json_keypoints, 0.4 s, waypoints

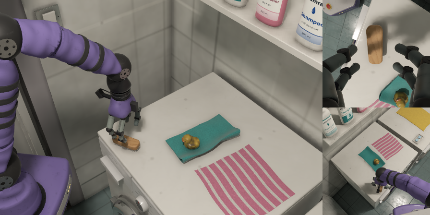R 327 270 85, 0 -1 -100, 30 95 -1, 62, tips 19 -39 146, 18 39 147, -18 38 146, -18 -39 147. Camera 570 -466 941, -12 70 -71, 99 15 -2
{"arm": {"points": [327.2, 270.9, 204.7, 314.7, 231.2, 84.9, 339.2, 309.4, 84.4], "thumb": [18.7, -38.8, 146.2], "index": [18.4, 39.2, 146.9], "middle": [-18.4, 38.4, 146.1], "ring": [-18.4, -39.1, 146.8]}}

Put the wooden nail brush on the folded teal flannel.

{"arm": {"points": [327.7, 269.0, 146.8, 315.6, 229.3, 26.9, 339.7, 307.8, 26.7], "thumb": [18.7, -39.0, 146.2], "index": [18.4, 39.1, 146.9], "middle": [-18.4, 38.7, 146.1]}}
